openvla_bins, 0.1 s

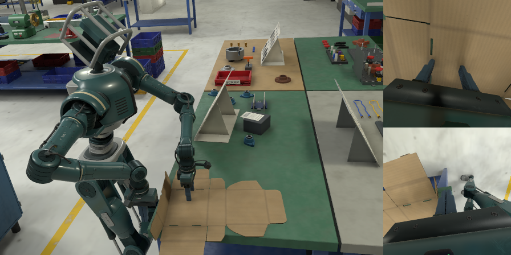R -172 333 1348, 8 88 46, -99 2 14, 0. L -6 282 1571, 9 88 46, -17 47 -87, 59. Base. Camera 986, -8 -88 -46

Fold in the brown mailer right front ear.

129 139 134 128 128 128 0 128 128 128 128 128 128 138 128 128 128
